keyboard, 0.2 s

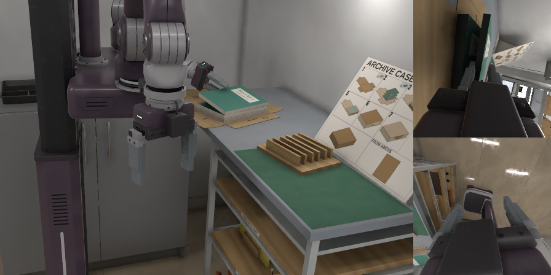R -57 368 745, 0 100 0, -78 0 -63, 94. L 86 482 1665, 82 37 -44, 25 -92 -30, 32. Base. Camera 552, 2 38 93, 100 -5 0

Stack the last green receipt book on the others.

L> f6 w1 i6 j5 z3
